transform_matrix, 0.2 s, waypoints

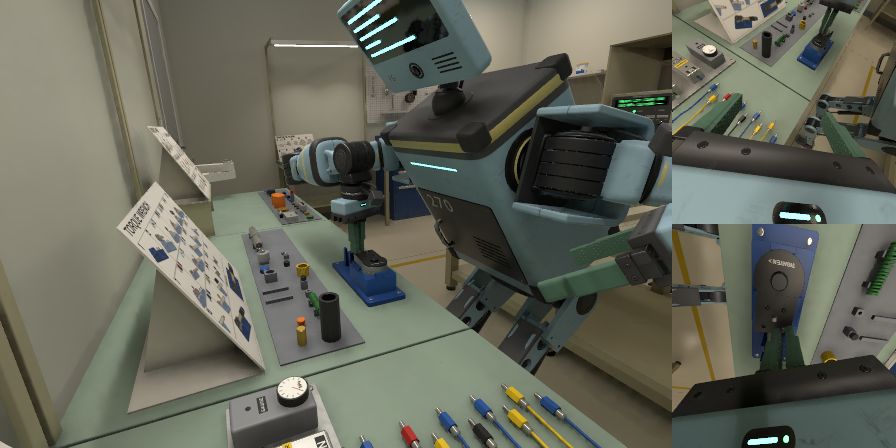R 344 -49 84, 0 -1 -100, 93 37 0, 6. L 274 405 195, 34 -75 -58, -91 -41 0, 110. Base. Camera 631 651 368, -31 -91 -28, -94 34 -6
right matrix: -0.366 0.930 -0.001 0.344 0.930 0.366 -0.009 -0.049 -0.008 -0.004 -1.000 0.084; gripper: 0.006
left matrix: 0.231 -0.913 0.337 0.274 -0.527 -0.409 -0.745 0.405 0.818 -0.005 -0.575 0.195; gripper: 0.110
base: 0.000 0.000 0.000

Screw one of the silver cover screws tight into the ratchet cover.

right matrix: -0.009 1.000 0.004 0.342 1.000 0.009 -0.012 -0.049 -0.012 0.004 -1.000 0.083; gripper: 0.000
left matrix: 0.232 -0.913 0.336 0.274 -0.527 -0.408 -0.746 0.406 0.818 -0.004 -0.575 0.195
